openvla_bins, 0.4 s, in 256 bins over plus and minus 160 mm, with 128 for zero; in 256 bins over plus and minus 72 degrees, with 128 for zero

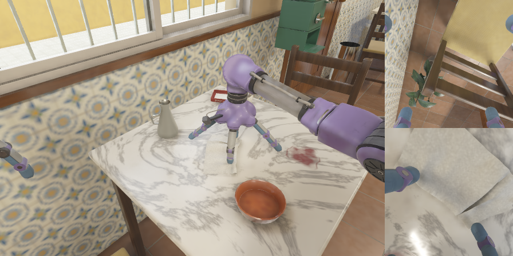R 139 61 830, 3 81 58, 25 -57 78, 116, tips 0 -68 179, 146 0 158, 0 68 179, -146 0 158. L -431 103 443, -5 81 58, 94 -17 31, 195, tips 0 110 179, 110 0 179, 0 -110 179, -110 0 179. Camera 1326, -3 -81 -58

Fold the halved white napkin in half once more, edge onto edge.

129 138 135 128 128 128 152 128 128 128 128 128 128 128 128 128 128 128 128 128 128 128 128 128 128 255 128 128 128 128 128 128 128 128 128 128 128 128
